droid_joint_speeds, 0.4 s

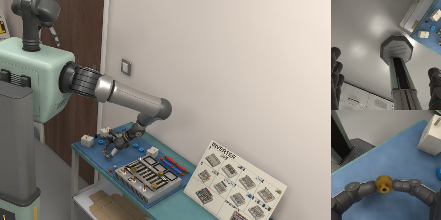R joints 57 54 -103 88 -42 27 88, 376 -193 37, -24 67 -70, 87 48 15, 20, tips 0 -22 129, 23 93 137, 0 16 131, -23 90 139. L joints 150 37 -119 113 -84 46 -114, 438 209 547, 0 0 -100, 0 -100 0, 126, tips 0 76 145, 23 -74 147, 0 -74 147, -23 -74 147. Torso joints 923. Base. Camera -1084 -878 1239, 84 22 -49, 33 -93 14

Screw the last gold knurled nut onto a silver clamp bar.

[-0.06, -0.07, -0.01, -0.13, 0.04, 0.03, -0.05, 0.96, 0.000, 0.000, 0.000, 0.000, 0.000, 0.000, 0.000, 0.000, 0.000, 0.000, 0.000, 0.000, 0.00, 0.00, 0.00, 0.00, 0.00, 0.00, 0.00, 0.00, 0.000, 0.000, 0.000, 0.000, 0.000, 0.000, 0.000, 0.000, 0.000, 0.000, 0.000, 0.000, 0.000, 0.000, 0.000, 0.000]
